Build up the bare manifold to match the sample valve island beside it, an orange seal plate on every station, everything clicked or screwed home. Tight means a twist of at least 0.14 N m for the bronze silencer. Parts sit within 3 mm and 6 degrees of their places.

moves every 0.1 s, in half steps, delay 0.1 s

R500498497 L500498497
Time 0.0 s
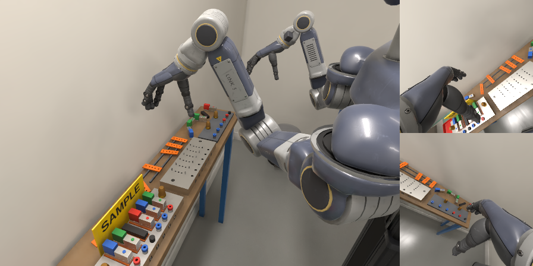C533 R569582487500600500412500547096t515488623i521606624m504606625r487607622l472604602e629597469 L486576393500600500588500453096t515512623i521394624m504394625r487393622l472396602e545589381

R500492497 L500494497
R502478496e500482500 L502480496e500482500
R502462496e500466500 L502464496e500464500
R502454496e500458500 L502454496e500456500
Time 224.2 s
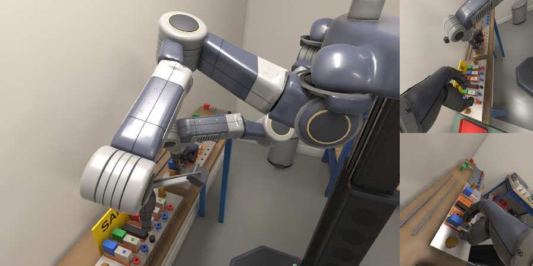C533 R489634408499600503536497593027t515526624i523568625m506568625r490540562l478540557e558591392 L478606327501600500524500403027t515474624i524433625m506433625r490460566l479461559e495529369

R517470571498468501500r500500502e547518478
R523486593500460500500r500500502e551538492
R522496603502456499500r500500502l501500501e544552512
R520498604502454499500r500500502e537554525
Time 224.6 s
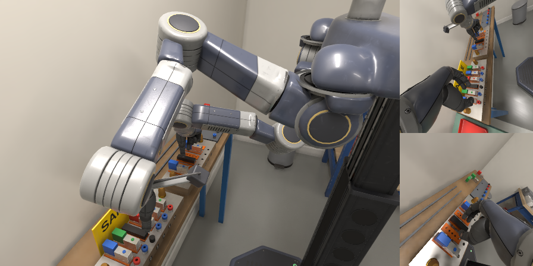C533 R493630426498600501508499600027t515526624i524568625m506568625r490540564l478540558e568598391 L478606327501600500524500403027t515474624i524433625m506433625r490460566l479461559e495529369

R521500601500454500500r500500502e533552530
R524498602500454500500l500499501e527554540
R524496602502454499500e521550548
R522496603502454499500e511540547
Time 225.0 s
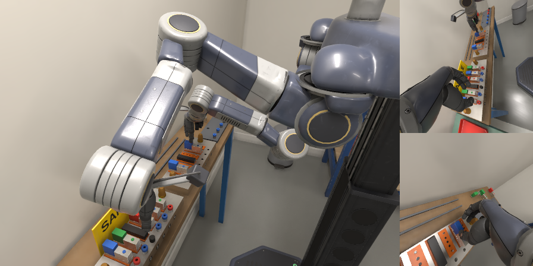C533 R497630449499600501473499596027t515526624i524568625m506568625r490540566l479539560e574610399 L478606327501600500524500403027t515474624i524433625m506433625r490460566l479461559e495529369

R520498604500454500500
R518498600500454500500
R518496596502456499500
R521496597502456499500
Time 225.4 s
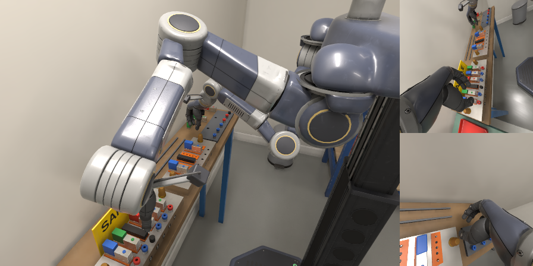C533 R501629473499600500439499579027t515526624i524568625m506568625r490540566l479539560e572615409 L478606327501600500524500403027t515474624i524433625m506433625r490460566l479461559e495529369

R523496600500454500500
R524498603500454500500
R524498603500454500500e437490568
R523498600501454502500e435482576
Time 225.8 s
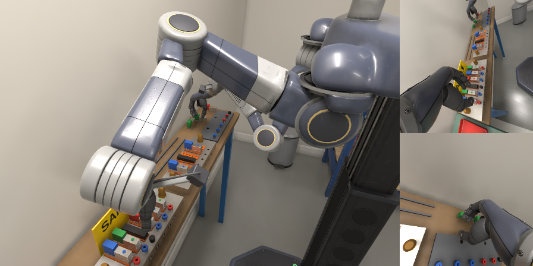C533 R505629493500600500418500557027t515526624i524568625m506568625r490540566l479539560e561615423 L478606327500600500524500403027t515474624i524433625m506433625r490460566l479461559e495529369

R523502597501454502500e443480586
R525504587502460499500e455480586
R524506574502466499500e468480578
R516510548501478502500
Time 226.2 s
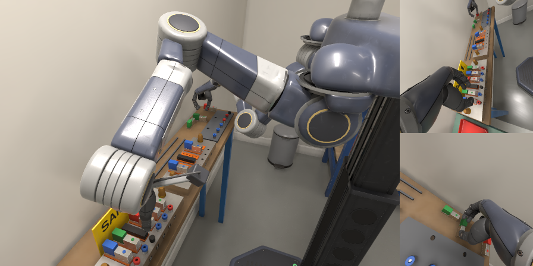C533 R510630512501600500404501529027t515526624i524568625m506568625r490540566l479539560e551611441 L478606328500600500524500403027t515474624i524433625m506433625r490460566l479461559e495529369

R509514525501488502500
R505510509
hold
hold
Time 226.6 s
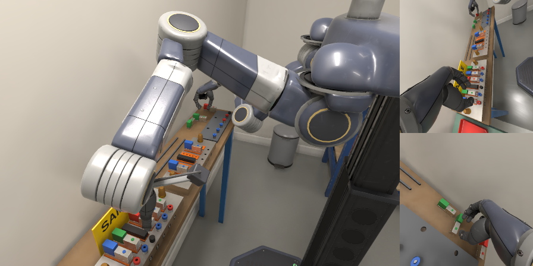C533 R510632516500600500403500524027t515526624i524568625m506568625r490540566l479539560e551611445 L478606327500600500524500403027t515474624i524433625m506433625r490460566l479461559e495529369

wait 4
R502500499
hold
hold
R502498499
Rt500497501i499504502m500497499
Rt500486502i498516503m499485488
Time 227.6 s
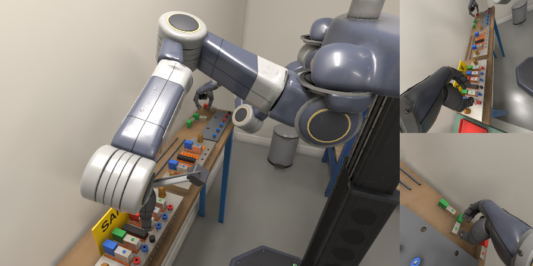C533 R510632516500600500403500524028t515525625i524569626m506567625r490540566l479539560e551611444 L478606328500600500524500403027t515474624i524433625m506433625r490460566l479461559e495529369

Rt500473501i495526501m499477470
Rt500469498i495530497m500481459
Rt500475496i494521495m501493467
Rm501498483
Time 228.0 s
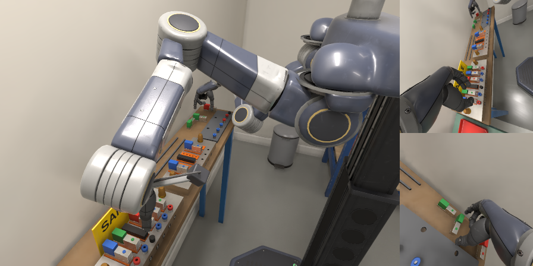C533 R510632516500600500403500524059t514497625i519599626m506543588r490540566l479539560e551611444 L478606328500600500524500403027t515474624i524433625m506433625r490460566l479461559e495529369

Rm500499494
Rt501498500m500500495
hold
R502500499t500510502i499496500
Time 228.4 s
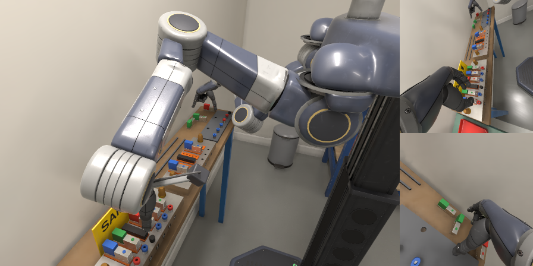C533 R510632516500600500403500524070t515487623i516601625m506543576r490540566l479539560e551611444 L478606328500600500524500403027t515474624i524433625m506433625r490460566l479461559e495529369

R500502500i499496500
R498506501t500508501
R495514503
R491520505i500504498
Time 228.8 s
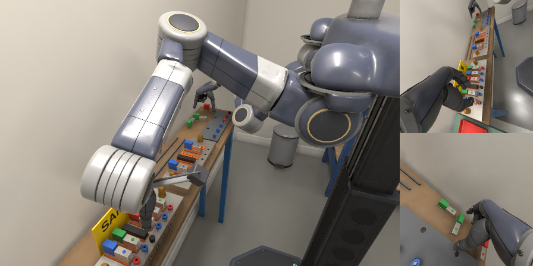C533 R510633516500600500403500524056t515497625i515593627m506544574r490540566l479539560e551611444 L478606327500600500524500403027t515474624i524433625m506433625r490460566l479461559e495529369

R488522507i500504498
R487522505t500506501i500503500
R490516503t499500500i500508498
R495510503t500499500i500503498
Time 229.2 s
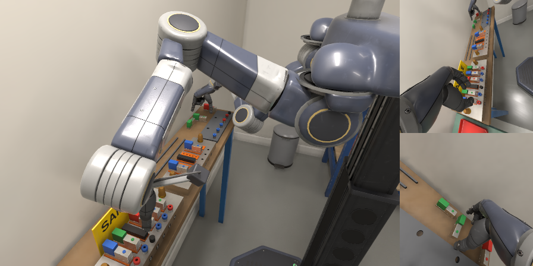C533 R506639517500600500403500524055t515500625i515596626m506544574r490540566l479539560e552611444 L478606328500600500524500403027t515474624i524433625m506433625r490460566l479461559e495529369

R498504501t500499500i500500499
Rt500514501i500487502m500500498r500500498l500501498
Rt500499500i500499500m500499500r499500500l501500500
Ri500502499m500500501r500500501
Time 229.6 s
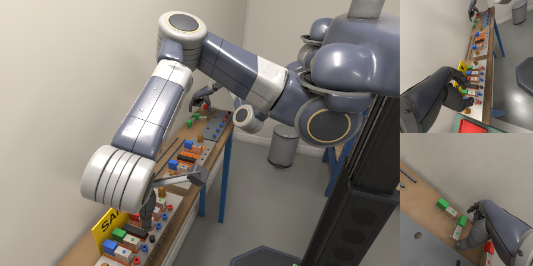C533 R506639517500600500403500524047t515505625i515591627m506544573r490540565l478539559e552611445 L478606328500600500524500403027t515474624i524433625m506433625r490460566l479461559e495529369

Rm500500501r500500501l500500501
hold
R502504499i500501500
R504518500500498500500
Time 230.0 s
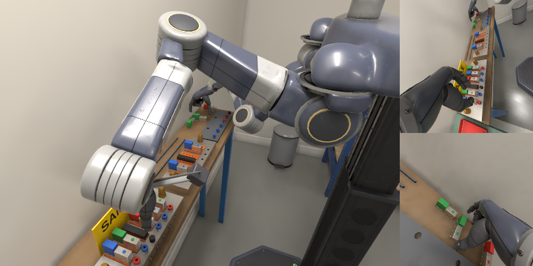C533 R506639517500600500403500524057t515498625i515596625m506544574r490540566l478539560e552612444 L478606328500600500524500403027t515474624i524433625m506433625r490460566l479461559e495529369

R504530500
R503528501
R502520499
R502510499
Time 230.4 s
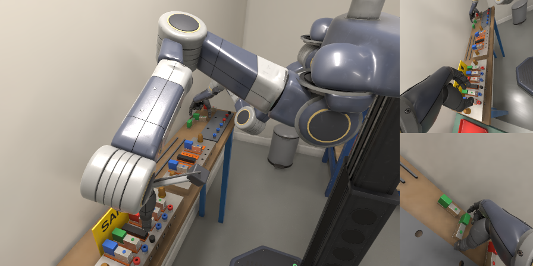C533 R506645517500600500403500523057t515498625i515596625m506544574r490540566l478539560e554613444 L478606328500600500524500403027t515474624i524433625m506433625r490460566l479461559e495529369

hold
hold
R502500499i500498500
Rt500503500i500495500
Ri500495500
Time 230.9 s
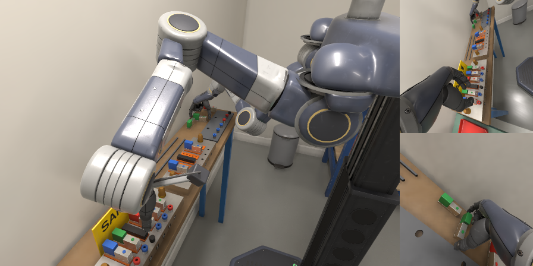C533 R506646517500600500403500523055t515498625i515594625m506544574r490540566l478539560e554614444 L478606328500600500524500403027t515474624i524433625m506433625r490460566l479461559e495529369

Rt500503500i500495500
Rt500503500i500495500
Rt500503500i500495500
Rt500503500i500495500
Rt500503500i500501500
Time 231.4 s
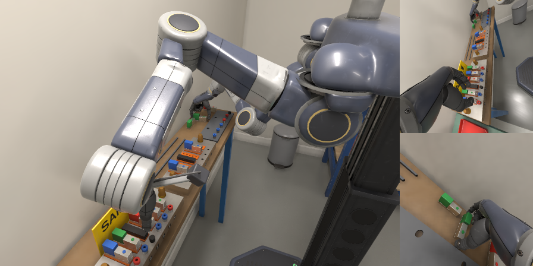C533 R506646517500600500403500523047t515503625i515587625m506544574r490540566l478539560e554614444 L478606328500600500524500403027t515474624i524433625m506433625r490460566l479461559e495529369

hold
Rt500509500i501488500m500500499r500500499l501500499
Rt501521499i502475498m500500497r500500497l501500497
Rt502531496i503466494
Rt502532496m500500497r500500497l501500497
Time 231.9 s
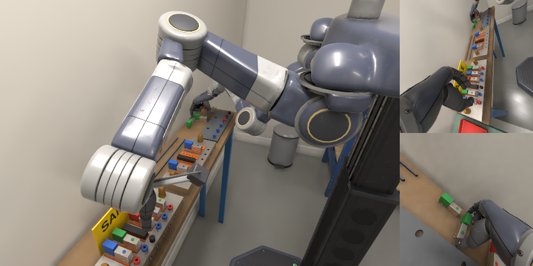C533 R506646517500600500403500523043t515506625i515584625m506544571r490540563l479539557e554614444 L478606328500600500524500403027t515474624i524433625m506433625r490460566l479461559e495529369

Rt502533495i503468493m500500497r500500497l500500498
Rm500500497l500500498
Rm500500497r500500497l500500498
hold
Rm500500497r500501497l500501498
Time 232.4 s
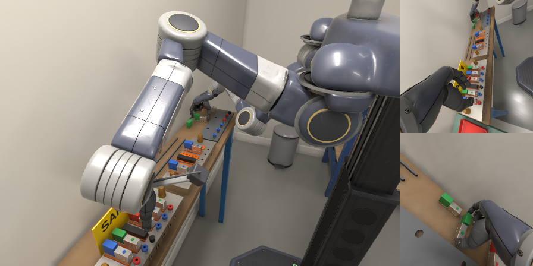C533 R506646517500600500403500523043t515505625i516584625m506544567r490540560l479539554e554614444 L478606328500600500524500403027t515474624i524433625m506433625r490460566l479461559e495529369

hold
R502496499m500500497r500501498l500501498
R503476501
R502452499e476482507
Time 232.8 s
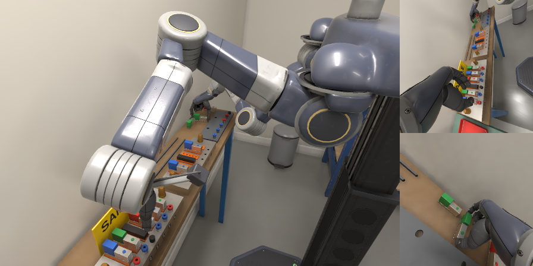C533 R506644517500600500403500523043t515505624i516584625m506544564r490541557l478541552e554613444 L478606328500600500524500403027t515474624i524433625m506433625r490460566l479461559e495529369

R500428491m500501498r499501499l500501499e468474504
R496414477
R493424447
R491448415499502498500r500502499
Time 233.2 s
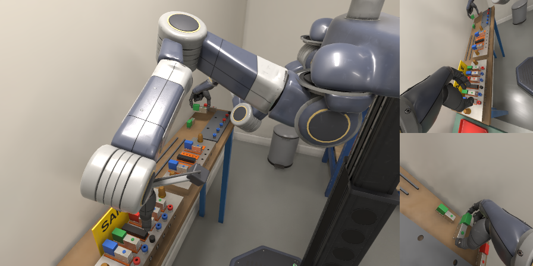C533 R505628511500600501403500523044t515505624i516584625m506545562r490542556l478542551e549609442 L478606328500600500524500403027t515474624i524433625m506433625r490460566l479461559e495529369

R487472397499504498500e523514432
R486488391498504501500e536520426
R487498392498504501500e545522430
R488500394499504498500e550520439
